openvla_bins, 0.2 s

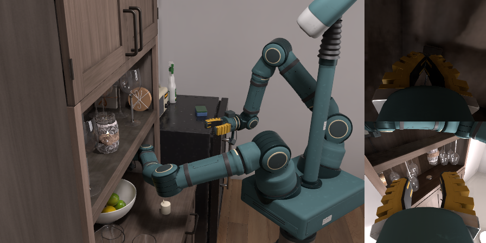R 125 25 1651, -86 17 -48, 51 34 -79, 48. L -332 123 1759, -91 -8 40, -40 37 -84, 0. Camera 970, 0 -92 -40

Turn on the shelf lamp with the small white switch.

128 128 128 128 128 128 135 116 127 134 128 128 128 0
